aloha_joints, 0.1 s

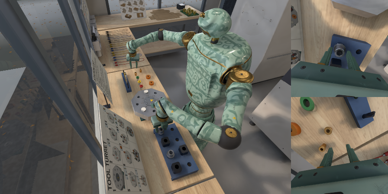R joints 66 72 -61 91 112 -104 -20, 478 -476 858, 1 0 -100, 94 -35 1, 42. L joints 89 50 -85 109 116 -108 3, 480 232 884, 0 0 -100, -100 -1 0, 45. Torso joints 269. Base. Camera 674 628 1621, -18 -66 -73, -96 29 -3
[1.545, 0.871, -1.479, 1.895, 2.020, -1.879, 0.060, 0.40, 1.156, 1.259, -1.067, 1.590, 1.956, -1.808, -0.353, 0.38, 0.269, 0.000, 0.000, 0.000]

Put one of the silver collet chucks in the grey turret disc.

[1.516, 0.870, -1.479, 1.892, 1.982, -1.856, 0.047, 0.40, 1.155, 1.260, -1.067, 1.591, 1.956, -1.807, -0.354, 0.38, 0.269, 0.000, 0.000, -0.001]
